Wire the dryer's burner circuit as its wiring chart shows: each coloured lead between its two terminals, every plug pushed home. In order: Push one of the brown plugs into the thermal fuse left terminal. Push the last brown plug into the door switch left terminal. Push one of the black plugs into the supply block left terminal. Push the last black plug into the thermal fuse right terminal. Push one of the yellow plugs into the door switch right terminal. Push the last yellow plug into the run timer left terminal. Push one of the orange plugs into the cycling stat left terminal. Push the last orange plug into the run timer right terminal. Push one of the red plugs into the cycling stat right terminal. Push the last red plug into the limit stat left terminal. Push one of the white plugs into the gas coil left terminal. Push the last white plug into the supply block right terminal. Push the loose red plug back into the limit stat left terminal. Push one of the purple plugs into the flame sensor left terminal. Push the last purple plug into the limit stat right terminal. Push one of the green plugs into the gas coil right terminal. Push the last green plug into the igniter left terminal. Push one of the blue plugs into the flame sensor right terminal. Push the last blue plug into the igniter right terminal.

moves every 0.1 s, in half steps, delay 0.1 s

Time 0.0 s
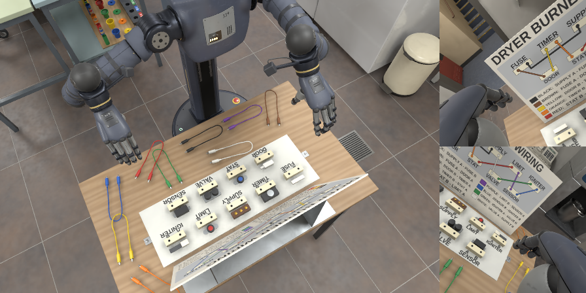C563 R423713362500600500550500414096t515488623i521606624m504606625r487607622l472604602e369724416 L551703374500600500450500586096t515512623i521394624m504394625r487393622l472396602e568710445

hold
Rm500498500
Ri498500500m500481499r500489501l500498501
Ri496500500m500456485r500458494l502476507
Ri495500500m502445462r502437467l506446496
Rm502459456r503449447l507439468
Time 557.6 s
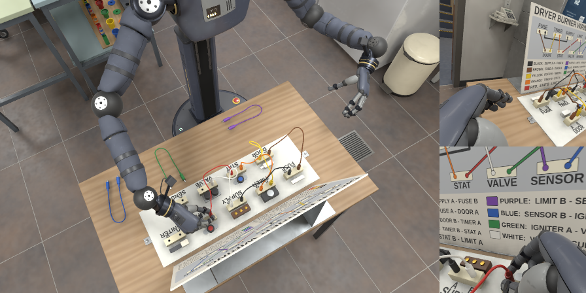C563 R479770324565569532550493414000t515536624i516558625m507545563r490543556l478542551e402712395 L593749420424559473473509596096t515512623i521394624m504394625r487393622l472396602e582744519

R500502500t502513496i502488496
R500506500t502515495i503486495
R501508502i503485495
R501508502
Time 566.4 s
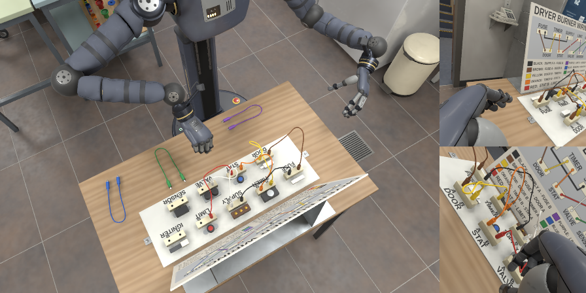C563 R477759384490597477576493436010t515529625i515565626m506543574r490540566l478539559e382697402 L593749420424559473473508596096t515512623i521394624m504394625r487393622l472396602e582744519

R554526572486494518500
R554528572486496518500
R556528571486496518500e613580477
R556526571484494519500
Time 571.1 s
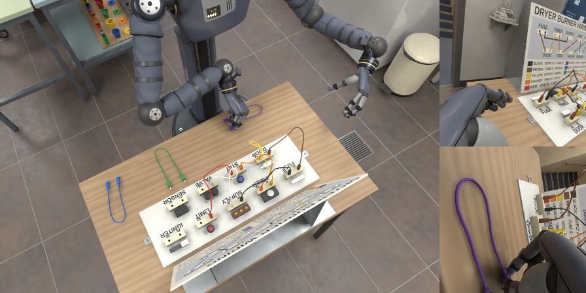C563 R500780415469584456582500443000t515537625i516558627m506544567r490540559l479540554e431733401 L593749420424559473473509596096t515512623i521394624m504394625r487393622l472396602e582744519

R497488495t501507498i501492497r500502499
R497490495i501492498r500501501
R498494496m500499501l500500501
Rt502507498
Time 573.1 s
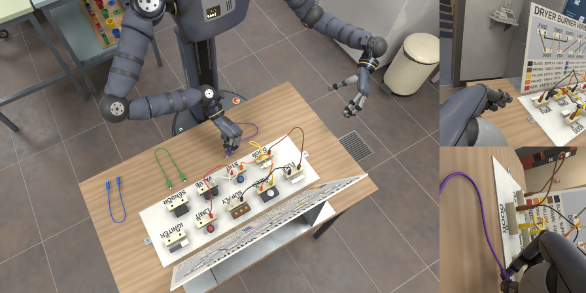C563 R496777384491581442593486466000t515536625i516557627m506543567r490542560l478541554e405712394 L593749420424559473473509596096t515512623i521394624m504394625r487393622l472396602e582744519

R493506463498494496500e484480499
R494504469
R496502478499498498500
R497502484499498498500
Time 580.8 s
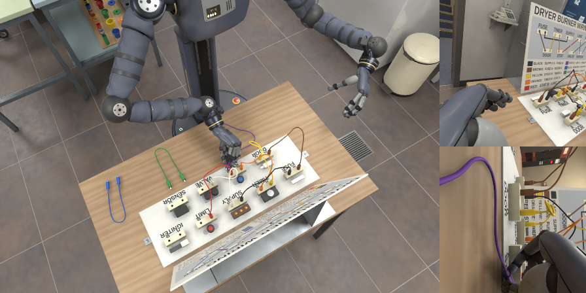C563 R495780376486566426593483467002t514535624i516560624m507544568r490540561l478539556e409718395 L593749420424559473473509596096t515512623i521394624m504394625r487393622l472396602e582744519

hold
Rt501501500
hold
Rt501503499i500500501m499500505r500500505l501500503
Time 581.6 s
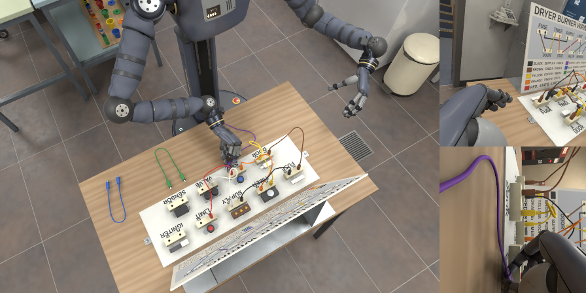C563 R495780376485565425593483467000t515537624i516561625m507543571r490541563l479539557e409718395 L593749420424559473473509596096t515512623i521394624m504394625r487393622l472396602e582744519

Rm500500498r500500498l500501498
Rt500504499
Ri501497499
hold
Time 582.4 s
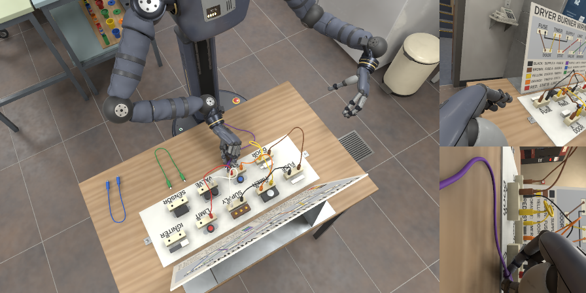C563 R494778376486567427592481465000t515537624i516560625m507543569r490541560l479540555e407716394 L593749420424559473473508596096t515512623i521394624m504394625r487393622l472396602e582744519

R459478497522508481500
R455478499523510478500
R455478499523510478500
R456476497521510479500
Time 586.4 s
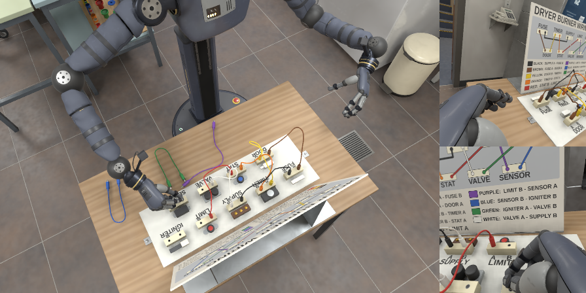C563 R453769338570569517531491405000t515543624i517554625m507544567r491540559l479540554e374699411 L593749420424559473473509596096t515512623i521394624m504394625r487393622l472396602e582744519

Rm500500497r499501498l500501498e504482489
Rm500500497r499501498l500501498e506482488
Rm500501498e506482488
Rr500501499
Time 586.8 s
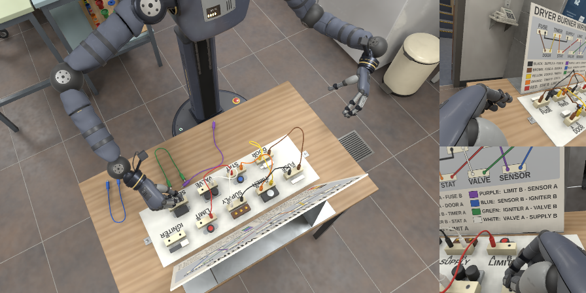C563 R453769338570569517531491405000t515543624i517554625m507544563r490541557l478541552e375695408 L593749420424559473473509596096t515512623i521394624m504394625r487393622l472396602e582744519

Rm500501499l500501499e504484489
Rr500502499e506480488
Re507482488
Re506484490
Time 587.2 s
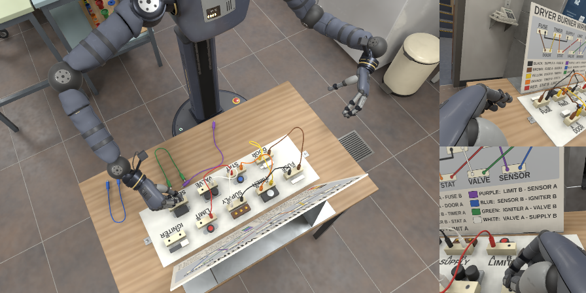C563 R453769338570569517531491405000t515543624i517554625m507545563r490542556l478542551e376692406 L594749420424559473473509596096t515512623i521394624m504394625r487393622l472396602e582744519

Re506486490
Re506484490
Re509484487
Re508484489
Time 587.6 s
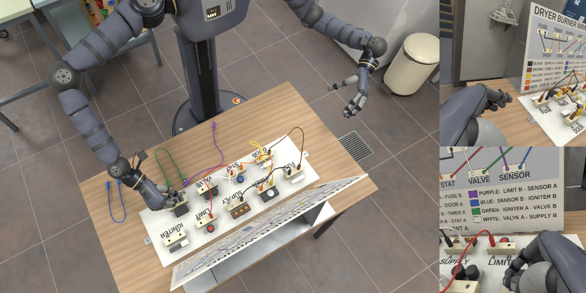C563 R453769338570569517531491405000t515543624i517554625m507545563r490543556l478542551e378689404 L593749420424559473473508596096t515512623i521394624m504394625r487393622l472396602e582744519

R499498503497498504500t501505498i501495498m500500502r500500501l501499501
R498496505493494508500t500496499i499502499m500499505r500499504l501498503
R498494510486492513500t500488500i499509500m500500507r500498508l501497506
R498492514482490518500t500488500i499510500m499499508r500499505l500499505
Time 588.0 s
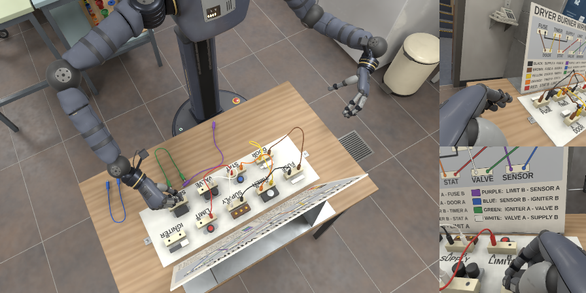C563 R452768339566574515535488407000t515539624i516556625m507544568r490541560l479540554e377687404 L593749419424559473473509596096t515512623i521394624m504394625r487393622l472396602e582744519

R497494517481488520500l500499503
R499494516479488521500m500499504r500500502l500500502
R500492513479488521500i499501500m500500502r500499503
R502492513479488521500l500500502
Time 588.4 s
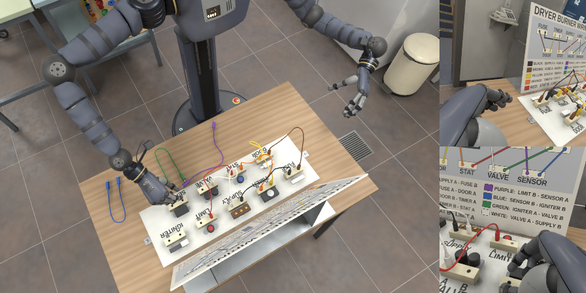C563 R452767342552585508545481413008t515531624i516564625m506543574r490540564l479539558e374684407 L593749420424559473473509596096t515512623i521394624m504394625r487393622l472396602e582744519

R502496513481488520500
R504500513481486520500
R504502513481486520500
R506502513479488521500
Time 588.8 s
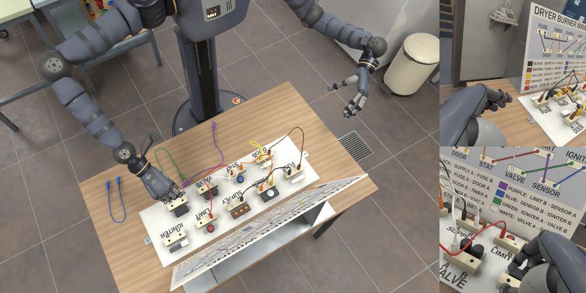C563 R452767345538592500557476421008t515530624i515564625m506544574r490540566l479539559e373682408 L593749420424559473473509596096t515512623i521394624m504394625r487393622l472396602e582744519

R506502513478488519500
R506504513481488520500
R504504513481488520500
R508502512479488521500
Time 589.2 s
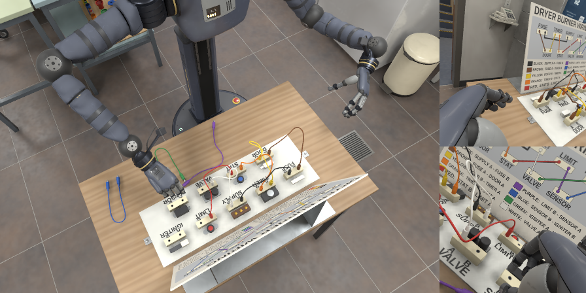C563 R452768347525596488567474430008t515530624i515564625m506544574r490540566l479539559e373680408 L593749420424559473473509596096t515512623i521394624m504394625r487393622l472396602e582744519

R507506514479488521500e501502502
R507504514481488520500
R505506515481488520500
R506502513479488521500e500508500 Le500498500
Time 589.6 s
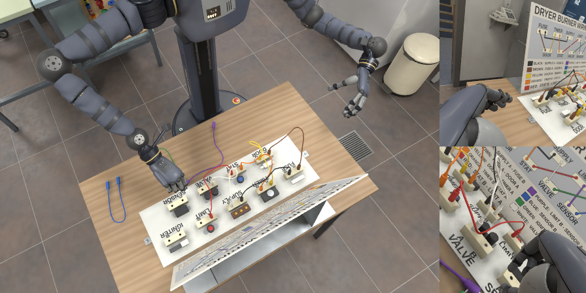C563 R453769349511596475577475441008t515530624i515564625m506544574r490540566l479539559e374680407 L593749420424559473473508596096t515512623i521394624m504394625r487393622l472396602e582744519

R507504514479488521500
R504506513481488520500
R506504513480488518500e502510499
R505506515481488520500
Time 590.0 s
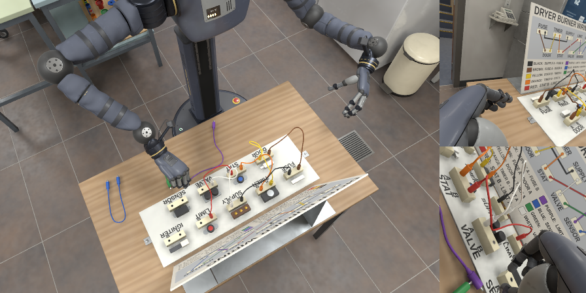C563 R454769352500592461585480451008t515530624i515564625m506544574r490540566l479539559e374682407 L593749420424559473473508596096t515512623i521394624m504394625r487393622l472396602e582745519

R503508516479488521500e504514500
R504508513479488521500
R505518515481488520500
R509524514481488520500
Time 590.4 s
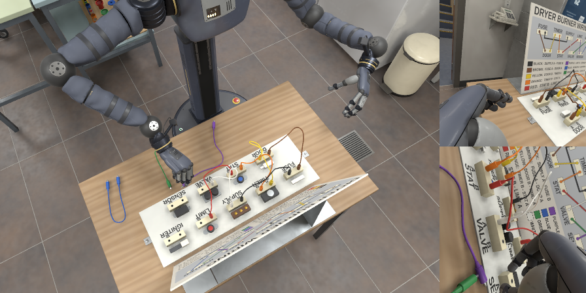C563 R455771354490584447591487462008t515530624i515564625m506544574r490540566l479539559e375685406 L593749420424559473473509596096t515512623i521394624m504394625r487393622l472396602e582744519

R509526514482488518500
R509522514485490514500
R505516511488494512500
R504510509491496509500
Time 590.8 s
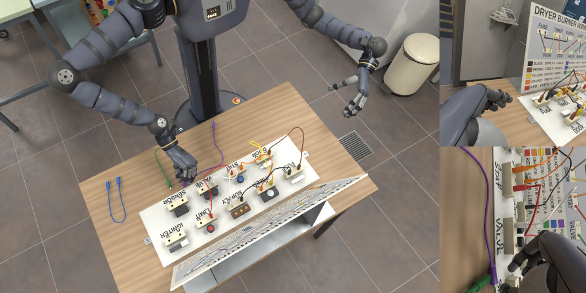C563 R456776357484575436595494470008t515530624i515564625m506544574r490540566l479539559e379688402 L593749420424559473473509596096t515512623i521394624m504394625r487393622l472396602e582744519

hold
hold
hold
R500506500
R501512502
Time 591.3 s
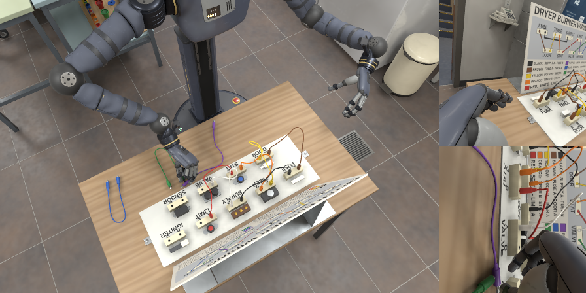C563 R456777357484575435595495470008t515530624i515564625m506544574r490540566l479539559e380688401 L593749420424559473473509596096t515512623i521394624m504394625r487393622l472396602e582744519

R501516502
R500514500
R500510500
R500504500
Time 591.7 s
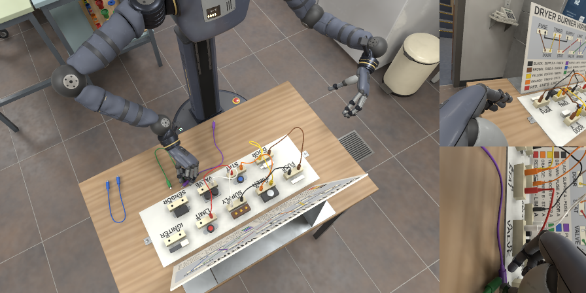C563 R456780357484575435595495470008t515530624i515564625m506544574r490540566l479539559e382690401 L593749420424559473473509596096t515512623i521394624m504394625r487393622l472396602e582744519

R500502500
hold
hold
hold
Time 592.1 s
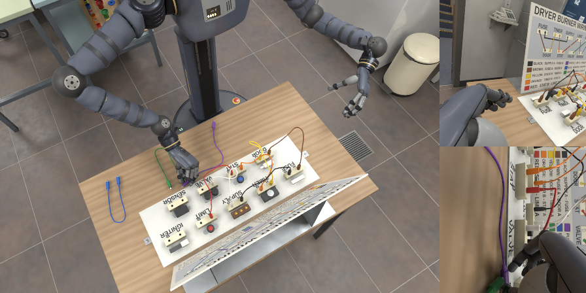C563 R456780357484575435595495470008t515530624i515564625m506544574r490540566l479539559e382690400 L593749420424559473473509596096t515512623i521394624m504394625r487393622l472396602e582744519

R498500501
R496502502
R495504504
R494504505
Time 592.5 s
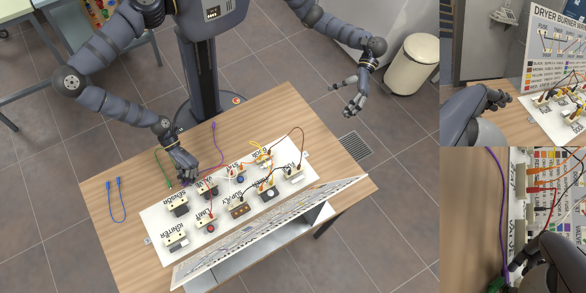C563 R456780357484574435595495471009t515530624i515564625m506544574r490540566l479539559e381690401 L593749420424559473473509596096t515512623i521394624m504394625r487393622l472396602e582744519

R495506504
hold
R499506503501498502500
hold
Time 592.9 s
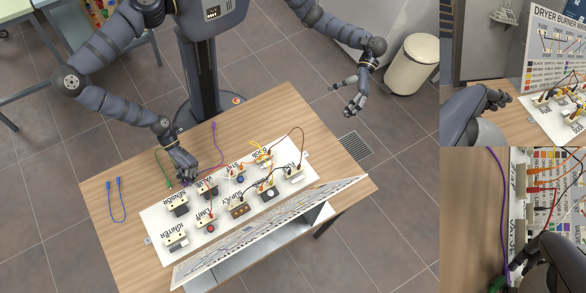C563 R456780358484574435595494471009t515530624i515565626m506544574r490540566l479539559e381690401 L593749420424559473473509596096t515512623i521394624m504394625r487393622l472396602e582744519

Ri501497500
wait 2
R497506504i501497499
R495506504
R495504507i501496499
R495504507
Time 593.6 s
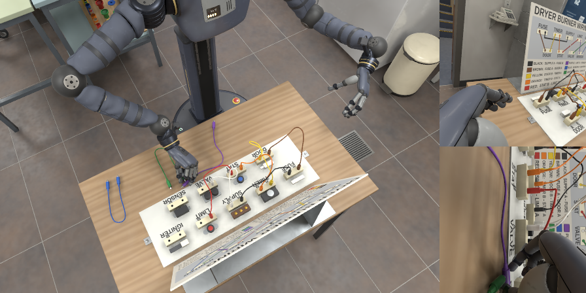C563 R456780358485574435596495471009t515530624i515565625m506544574r490540566l479539559e381690401 L594749420424559473473509596096t515512623i521394624m504394625r487393622l472396602e582744519

hold
Ri499500500
Rt500499501i499502501
hold
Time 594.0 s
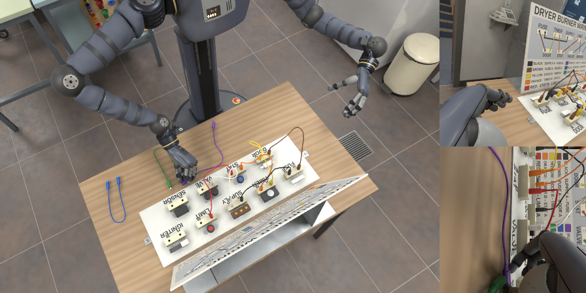C563 R455781359484574435596495471008t514531624i515563626m506544574r490540566l479539559e381690401 L593749420424559473473509596096t515512623i521394624m504394625r487393622l472396602e582744519

Rt501498501i500501500
hold
hold
R498502501
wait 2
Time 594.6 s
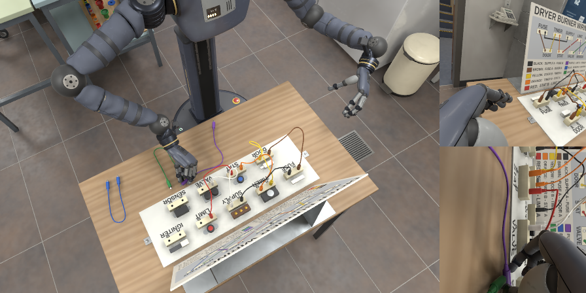C563 R455781359484574435596495471008t514531625i515563625m506544574r490540566l479539559e381690402 L594749420424559473473509596096t515512623i521394624m504394625r487393622l472396602e582744519

R500502500t502498500
Rt502497500
hold
Rt502503500i500497500
Rt501504500i500496500
Ri500496500
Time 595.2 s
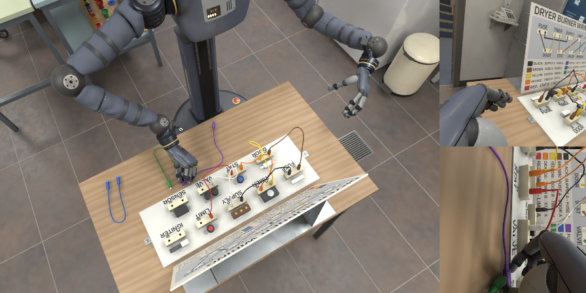C563 R455781359484574435596495471006t514531624i515561625m506544574r490540566l479539559e381690401 L593749420424559473473509596096t515512623i521394624m504394625r487393622l472396602e582744519

R500502500t501505500i500495500
Rt501505500i500499500
Rt502502499i501498499
Rt502505498i501494498m500500498r500501499l500500499
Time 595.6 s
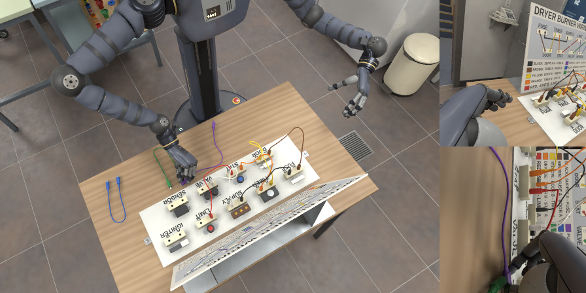C563 R455781359484574435596495471003t513533625i516560626m506544574r490540566l479539559e381690401 L593749420424559473473509596096t515512623i521394624m504394625r487393622l472396602e582744519

Rt502506498i501493498m500500497r500500497l501500497
Rm500500497
Rm500500497r500500497
Rm500500497r500500497l500500498
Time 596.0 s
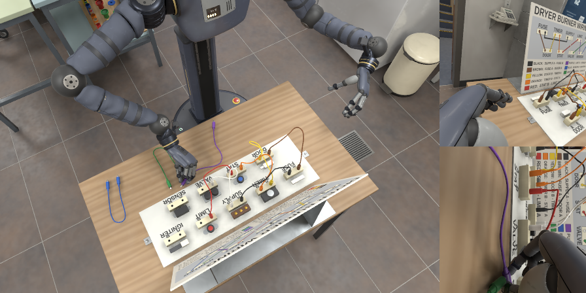C563 R455781359484574435596495471002t514534624i516558625m506544571r490540563l479539556e381690401 L593749420424559473473509596096t515512623i521394624m504394625r487393622l472396602e582744519

R500500500m500500497l500500498
R499494498m500500497r500501497
R500486496m500500497l500501498
R501476488t501503499i500497499l500501499
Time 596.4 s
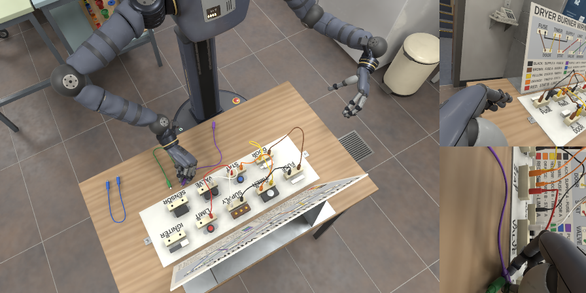C563 R455779358484575435596495471000t515537623i516554624m506544567r490541559l479540554e380689402 L593749420424559473473509596096t515512623i521394624m504394625r487393622l472396602e582744519

R504472480499496503500t501502500
R504474476498494505500m500500501r500500501l500500501
R505480473498494505500
R504484471499494503500t500502501i500500502m500499508r500499507l500499506
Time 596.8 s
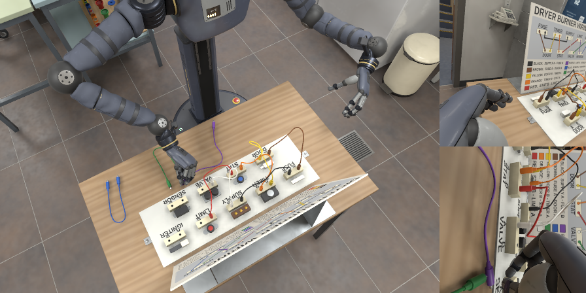C563 R456774354484574434597498474000t515538623i516554624m506544567r490541560l479540554e379687402 L593749420424559473473509596096t515512623i521394624m504394625r487393622l472396602e582744519

R502488468499494503500
R501490466497494504500t500503501i500497501
R504494467498494505500t500504500i501496499
R503498474t500504499i501494498m500500499
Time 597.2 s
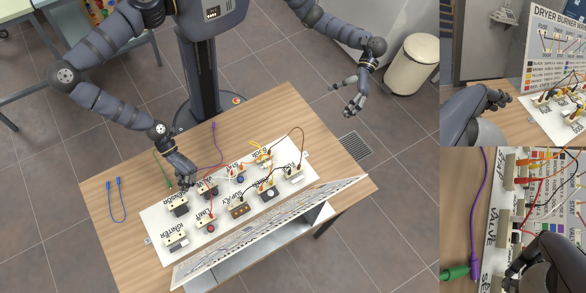C563 R456772347485572433598500479000t515540625i516553626m506543574r490540566l479539560e380686401 L593749420424559473473509596096t515512623i521394624m504394625r487393622l472396602e582744519

R502500481t500507497i501491497m500500497r500500497l500500497
R500502487l501500497
R500502491m500500497r500500497
R500502496t501507498m500500497r500500497l501501498
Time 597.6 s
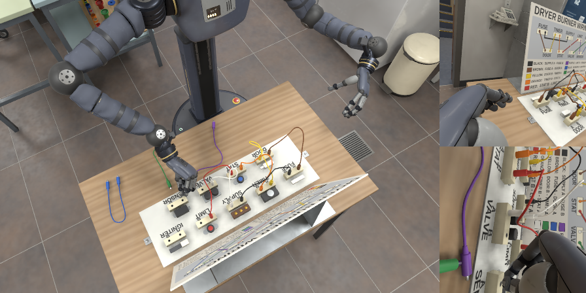C563 R457773343485572433598501479000t515540624i517551625m506543571r490540563l479539557e381686400 L593749420424559473473509596096t515512623i521394624m504394625r487393622l472396602e582744519

Rm500500497r500500497l500500498
Rm500500497r500500497l500500498
Rm500500497r500501498l500500498
hold
R495498509502504499500t500503499i500498499m500500501r500500501l500500501e500494500
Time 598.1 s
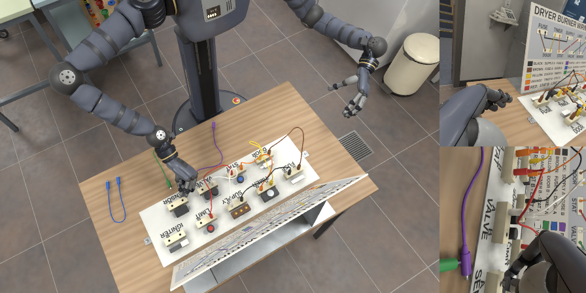C563 R457773343485572433598501479000t515540624i517551625m506543567r491540560l479540554e381686400 L593749420424559473473509596096t515512623i521394624m504394625r487393622l472396602e582744519

R493496517503510496500t500495500i499506500m500500505r500499503l500500503
R489494528505516496500t500490500i499511500m500500506r499500506l500499503
R488496535508520494500i499511500m500500506
R497498539508522494500m500500502l500500502
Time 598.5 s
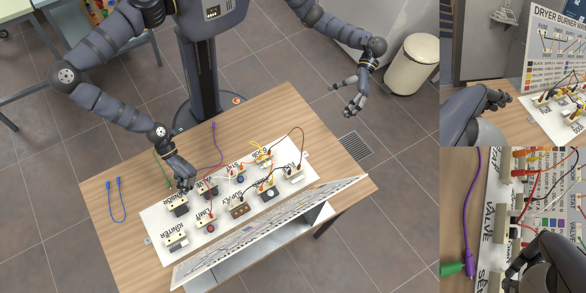C563 R455772348482575436596499471001t515534624i516558625m506543572r490540564l479539557e379685402 L593749420424559473473509596096t515512623i521394624m504394625r487393622l472396602e582744519

R508504540509524496500m500500502l500500502
R515506540509524496500r500500501
R514506538509522496500l500500502
R513508536508520494500
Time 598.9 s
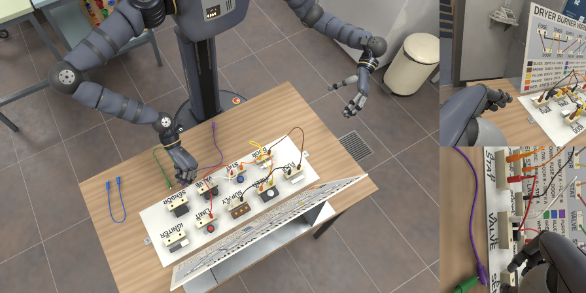C563 R456773357474580446588497453008t515531624i516563625m506543575r490540566l478539559e382687400 L594749419424559473473508596096t515512623i521394624m504394625r487393622l472396602e582744519

R513510532506518495500
R512512521505514497500
R508516512504508498500e522506485
R507512505502506499500
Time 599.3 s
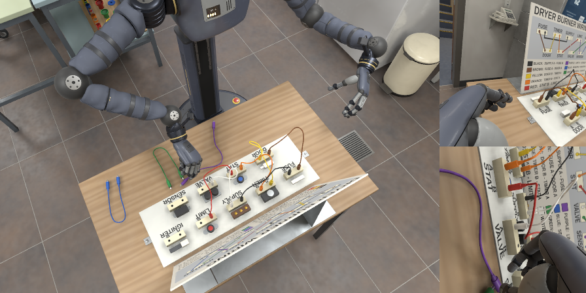C563 R458775362471583452583497444008t515530624i516563625m506543575r490540566l478539560e386689397 L593749420424559473473509596096t515512623i521394624m504394625r487393622l472396602e582744519

R504510503
R501514502
R500518500
R500516500
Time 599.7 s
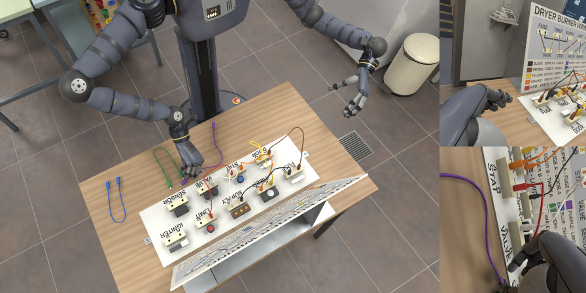C563 R459779363470583453582497443008t515530624i516563625m506543575r490540566l478539560e388690396 L593749420424559473473509596096t515512623i521394624m504394625r487393622l472396602e582744519

R500512500
hold
R500502500
hold
